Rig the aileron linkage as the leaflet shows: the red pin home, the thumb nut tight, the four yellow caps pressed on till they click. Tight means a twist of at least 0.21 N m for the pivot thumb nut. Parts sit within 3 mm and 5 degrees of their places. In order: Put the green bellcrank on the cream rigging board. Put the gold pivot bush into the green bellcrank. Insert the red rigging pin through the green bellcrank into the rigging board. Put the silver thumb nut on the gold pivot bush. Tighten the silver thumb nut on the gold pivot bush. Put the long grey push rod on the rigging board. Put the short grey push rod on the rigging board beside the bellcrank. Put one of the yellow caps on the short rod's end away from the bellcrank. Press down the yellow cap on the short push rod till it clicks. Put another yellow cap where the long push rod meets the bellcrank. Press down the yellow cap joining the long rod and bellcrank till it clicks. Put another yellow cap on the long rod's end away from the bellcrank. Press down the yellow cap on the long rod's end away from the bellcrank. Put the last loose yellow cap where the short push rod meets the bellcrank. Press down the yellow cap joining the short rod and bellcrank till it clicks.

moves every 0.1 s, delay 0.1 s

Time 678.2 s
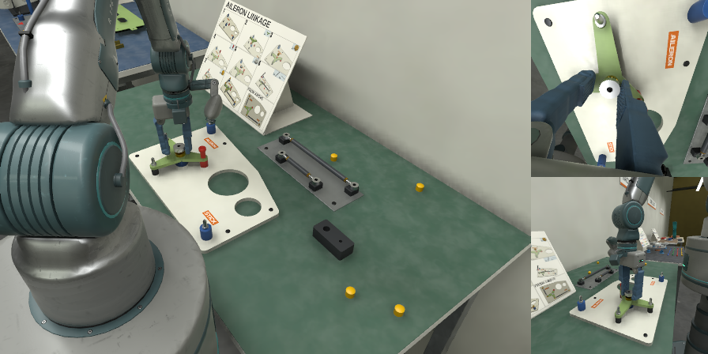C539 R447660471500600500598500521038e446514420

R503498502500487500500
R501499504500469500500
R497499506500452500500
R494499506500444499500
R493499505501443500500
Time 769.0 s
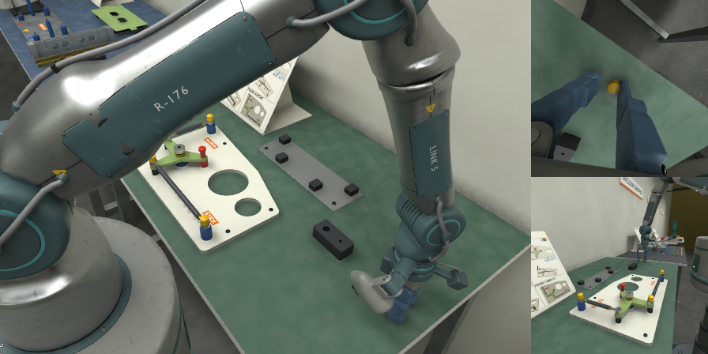C539 R560671358500600500437500422031e520521349

hold
hold
R499501500500500500500
R499501500500500500469
hold
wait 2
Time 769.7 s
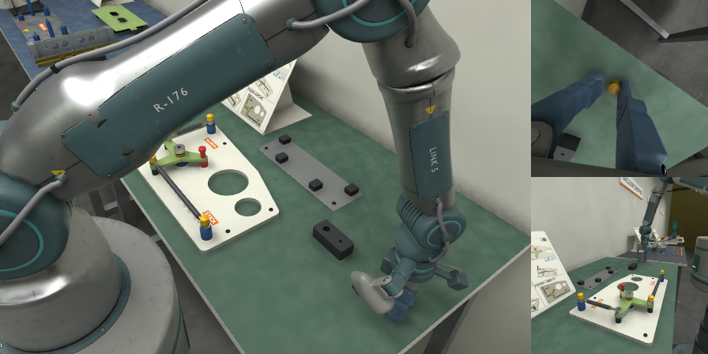C539 R560671358500600500437500422017e520521348

hold
hold
R495486504
R490472509
R479468520
R469475531
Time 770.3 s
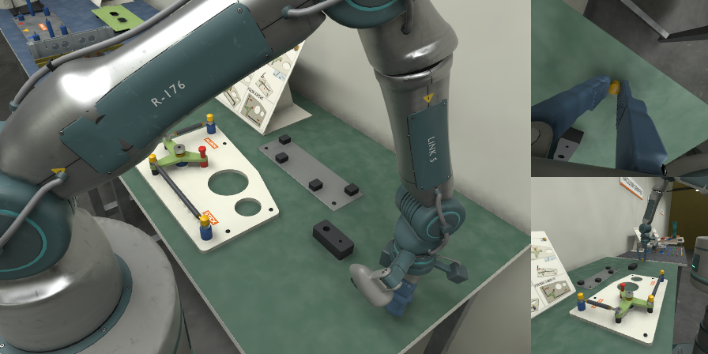C539 R558665360500600500437500422016e514513351

R462485538
R459492540
R458494539
R459493539
R458494539
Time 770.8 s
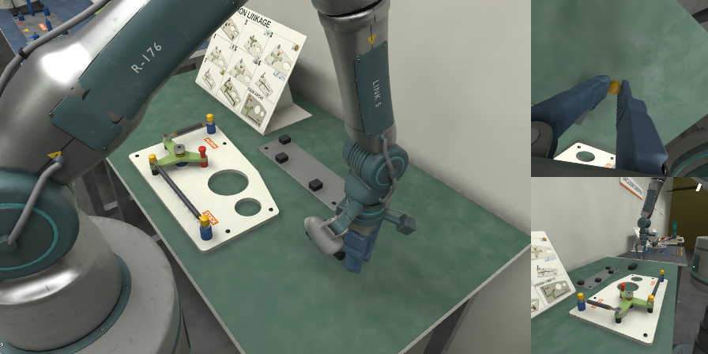C539 R536658382501600499437500422016e503506365

R457495540
R458495540
R460494540
R460495541
R459496541
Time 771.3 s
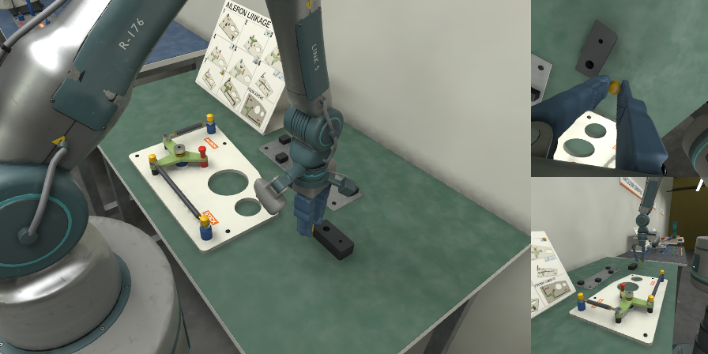C539 R514656403501600499437500422016e489502380

R459496540
R459495539
R460494538
R460494538
R461495537
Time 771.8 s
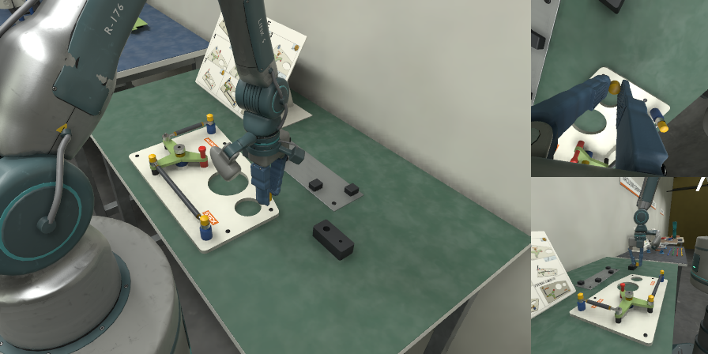C539 R495654421501600499437500422016e473502392

R462495538
R462495538
R461495540
R461495539
R461495539
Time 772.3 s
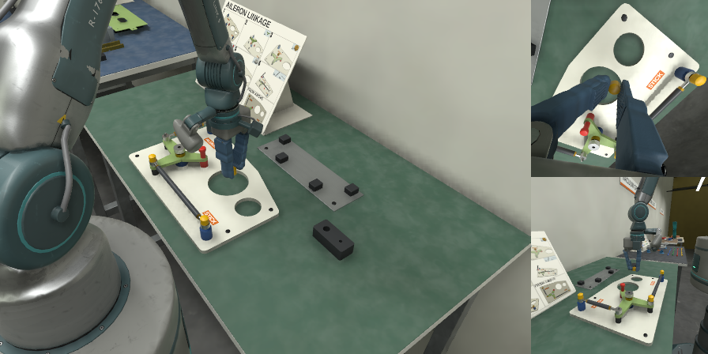C539 R473652444501600499437500422016e458504401

R461495538
R460494538
R460494537
R460494537
R461495538
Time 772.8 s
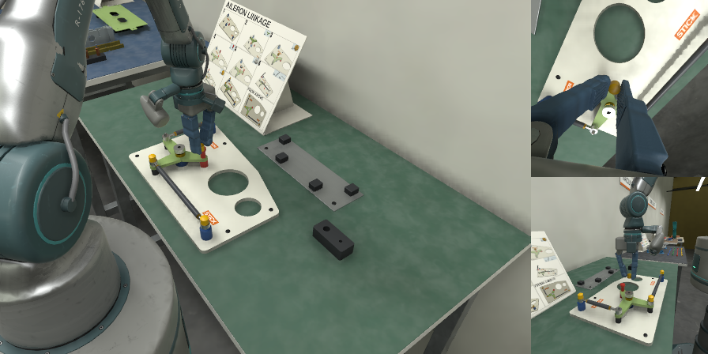C539 R452650464501600499437500422016e444508408

R461496539
R462497538
R464498534
R470503527
R477509520
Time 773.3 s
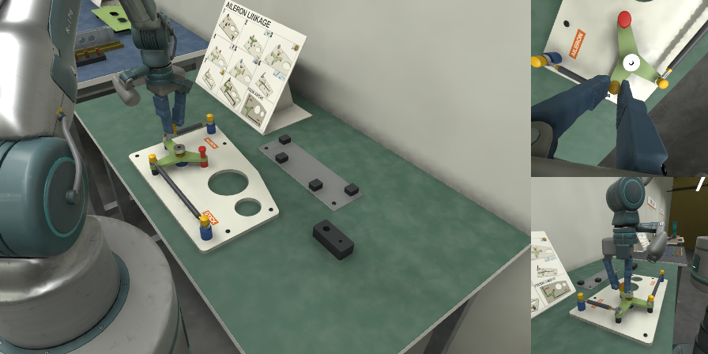C539 R434649482500600499437500422016e433518415

R487512511
R495511503
R499506499
hold
hold
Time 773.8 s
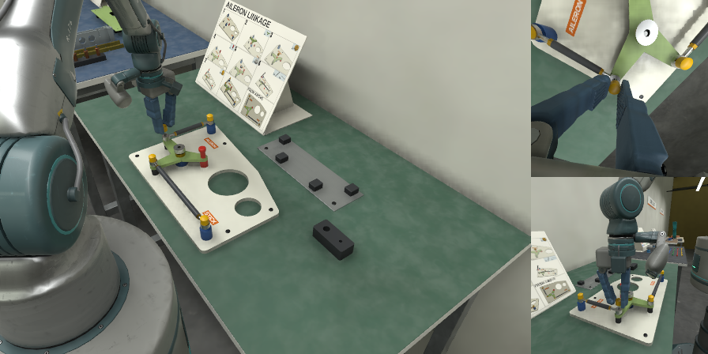C539 R429654486500600500437500422016e431523418

hold
hold
R501499497
hold
hold
R500498498
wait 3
